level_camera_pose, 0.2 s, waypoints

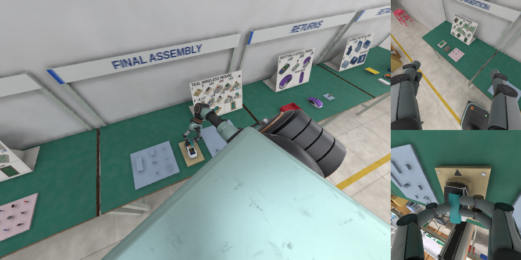R -32 757 420, -30 84 -45, 86 45 26, 14, tips 0 -17 129, 12 14 131, -12 13 131. L -450 114 -134, -70 68 22, 41 14 90, 126, tips 0 75 145, 12 -74 147, -12 -74 147. Base. Head -42 56. Camera 814, 0 83 56, 100 0 0
R492689355470584455586545526014t500500500i500500500m500500500 L387528216430568522541514590126t500500500i500500500m500500500 B500500500 E500500

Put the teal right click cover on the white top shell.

R492692355468584456586545525000t500503498i500498499m500498499
